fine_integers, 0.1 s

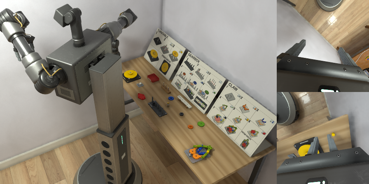R 268 -633 88, 0 0 -100, 76 -65 0, 29. L 538 -12 460, 0 0 -100, 0 100 0, 110. Base. Camera -893 1020 1449, 38 -67 -64, -88 -48 -2
26793,-63284,8831,-28553,-13067,8,2950,53784,-1206,46037,5,-31414,-2,11000,0,0,0

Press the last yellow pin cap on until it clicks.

27704,-67100,6797,-28648,-12893,-5,2950,53772,-1264,46039,3,-31412,-6,11000,0,0,1
